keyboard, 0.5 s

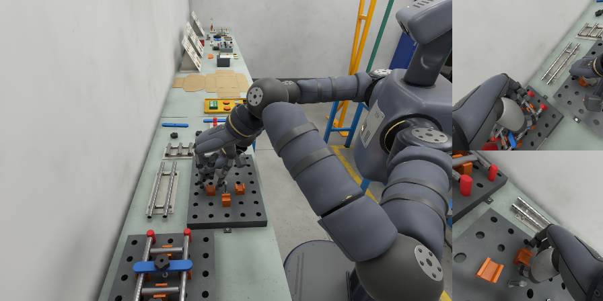R -45 586 626, 0 100 0, -100 0 -6, 16, tips 15 26 124, 15 69 125, 7 45 63, -10 42 56, -22 41 51. L -21 369 458, 0 100 0, 95 0 -30, 17, tips 15 -25 125, 15 -69 125, 7 -43 75, -10 -40 66, -22 -39 60. Base. Camera 1504, 1 57 82, 100 -1 0

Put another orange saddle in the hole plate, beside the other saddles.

R> d1 r31 w5 z8 thumb 0 -5 0 index 0 5 0 middle 0 -1 5 ring 1 -2 6 little 0 -1 3 L> x1
